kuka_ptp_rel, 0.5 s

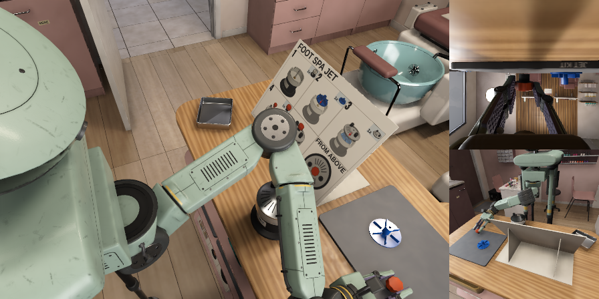R joints -16 107 108 130 -26 -96 62, 723 -271 45, 95 -7 -32, 7 100 0, 32. Torso joints 617. Base. Camera 294 -310 752, 25 60 -76, 92 -39 0

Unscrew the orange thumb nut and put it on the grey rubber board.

PTP_REL {A1 0.09, A2 -0.36, A3 0.55, A4 -0.06, A5 0.55, A6 -0.03, A7 -0.24}
GRIP(26.3)
